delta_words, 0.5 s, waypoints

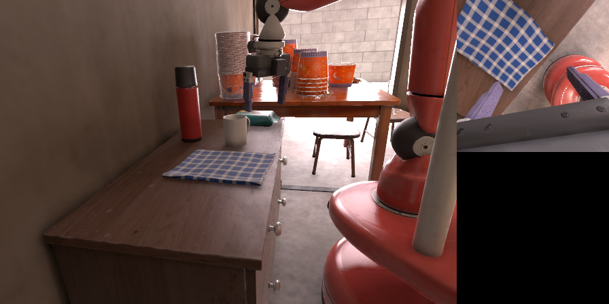R 90 140 730, -6 99 8, 79 0 61, 110. Camera 775, -2 35 94, 100 5 0

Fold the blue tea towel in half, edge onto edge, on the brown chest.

done
